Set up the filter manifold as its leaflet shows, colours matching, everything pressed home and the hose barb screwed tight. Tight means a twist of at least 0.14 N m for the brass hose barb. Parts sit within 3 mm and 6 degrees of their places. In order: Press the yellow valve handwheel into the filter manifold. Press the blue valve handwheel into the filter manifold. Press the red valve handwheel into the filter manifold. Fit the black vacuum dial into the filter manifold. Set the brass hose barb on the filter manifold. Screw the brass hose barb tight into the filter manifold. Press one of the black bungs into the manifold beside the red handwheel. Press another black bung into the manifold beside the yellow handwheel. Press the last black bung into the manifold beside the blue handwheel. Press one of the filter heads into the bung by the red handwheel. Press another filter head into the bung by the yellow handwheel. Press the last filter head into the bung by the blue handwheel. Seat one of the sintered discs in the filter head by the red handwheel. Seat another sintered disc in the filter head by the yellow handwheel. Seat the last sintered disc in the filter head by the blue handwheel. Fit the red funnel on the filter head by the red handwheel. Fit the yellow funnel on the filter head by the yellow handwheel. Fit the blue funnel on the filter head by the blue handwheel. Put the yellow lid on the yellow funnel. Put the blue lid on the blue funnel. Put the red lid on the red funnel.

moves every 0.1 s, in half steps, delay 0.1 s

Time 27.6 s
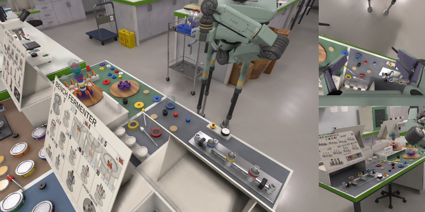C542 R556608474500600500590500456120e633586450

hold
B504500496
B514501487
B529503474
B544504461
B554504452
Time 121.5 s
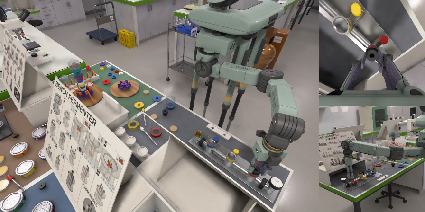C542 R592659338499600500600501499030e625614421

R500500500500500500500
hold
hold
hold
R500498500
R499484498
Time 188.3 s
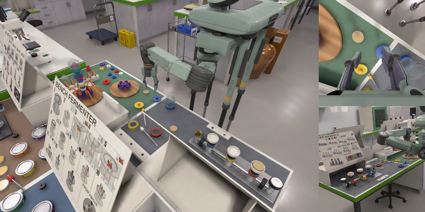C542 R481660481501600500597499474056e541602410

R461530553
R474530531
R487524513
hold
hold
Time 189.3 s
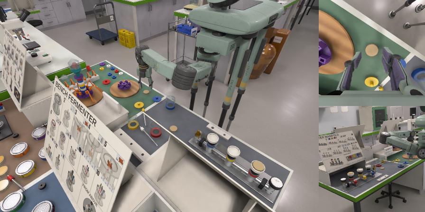C542 R474670491500600500597500474056e525604417

R501528502
R501520502
R500516500
R500508500
hold
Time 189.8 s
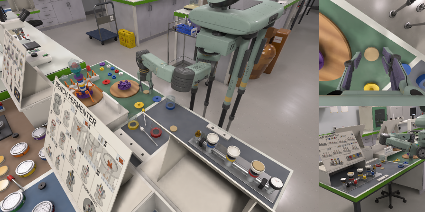C542 R474676491500600500597500474056e524607416

hold
R500500500500500500476
hold
hold
hold
hold
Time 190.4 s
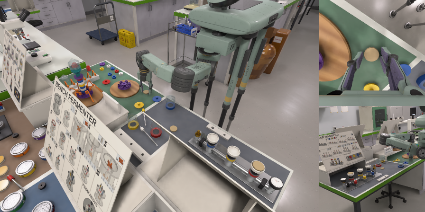C542 R474676491500600500597500474043e524607416

hold
hold
hold
R500496500500500500490
R500486500
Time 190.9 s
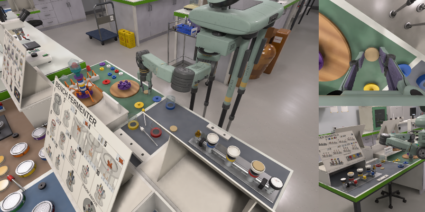C542 R474676491500600500597500474039e524607416

R500478500
R501474502
R501478502
R500488500
hold
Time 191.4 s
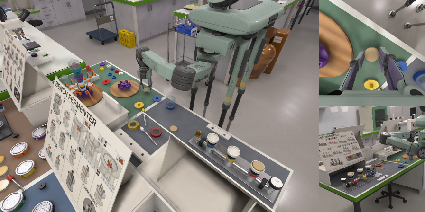C542 R474671492500600500596500474039e524605417

hold
hold
R509486485
R520472468
R540462444
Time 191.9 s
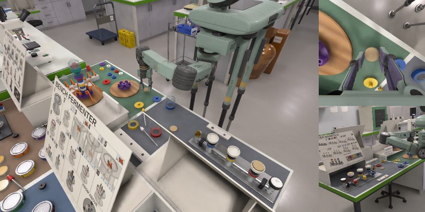C542 R475669490500600500597500474039e526604416

R556462426
R563464413
R565468406499502498500
R567472409
R570474409
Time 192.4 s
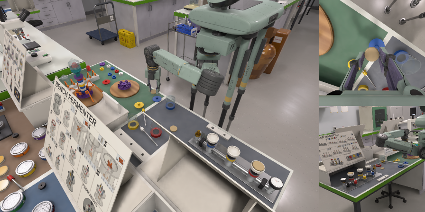C542 R490659469499600500596501473039e551604406

R570474409499502498500
R569474410
R570474409500502497500e628498514
R571474406500502497500e630488526
R570474409499502498500e624478538
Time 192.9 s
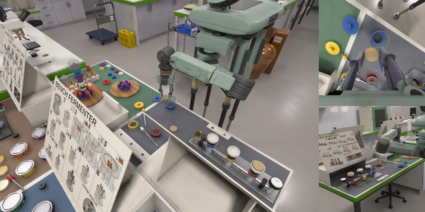C542 R508653446500600501596500472039e583609404

R567476412500504500500e608488541
R567474409e600478550
R566474407499502498500e585486547
R569476405499502498500e577478553
R568482406e565492545
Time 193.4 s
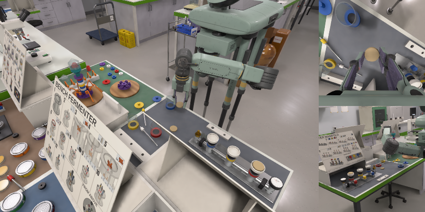C542 R526646422500600501595501469039e612605415

R571486406499502498500e553502537
R571490403497504500500e547494539
R571492403e539492535
R568492403e526502523
R565496408499502498500e518496519
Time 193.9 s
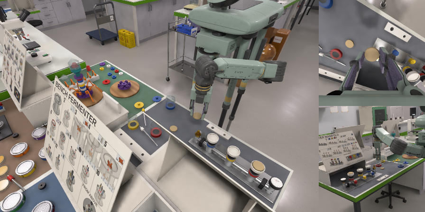C542 R544643397499600501594501467039e626603426

R566496407e512484518
R566498410e509494511
R566500407497502500500e503506500
R566506407e501514494
R566508413e496516488
